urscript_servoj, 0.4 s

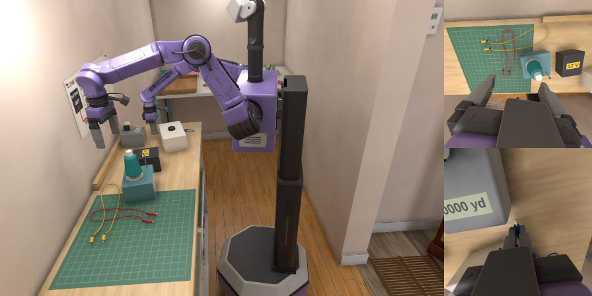R joints 118 -7 0 64 21 -63 8, 624 -193 47, 0 0 -100, 22 -98 0, 10. L joints 154 -4 -23 82 40 -90 3, 528 363 309, 0 0 -100, 0 -100 0, 94. Torso joints 757. Base. Camera -47 1185 770, 18 -85 -50, -98 -18 -5
servoj([2.0575, -0.1185, -0.0029, 1.1218, 0.3688, -1.0957, 0.1363]) # right
rq_move(227) # right
servoj([2.6899, -0.0668, -0.4082, 1.4285, 0.7039, -1.5764, 0.0600]) # left
rq_move(0) # left
set_torso([0.757])
set_base([0.000, 0.000, 0.0000])

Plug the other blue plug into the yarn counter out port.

servoj([2.0388, -0.1356, 0.0029, 1.0851, 0.3748, -1.1137, 0.1612]) # right
rq_move(254) # right
servoj([2.6892, -0.0670, -0.4079, 1.4277, 0.7042, -1.5771, 0.0609]) # left
set_base([0.000, 0.000, 0.0002])
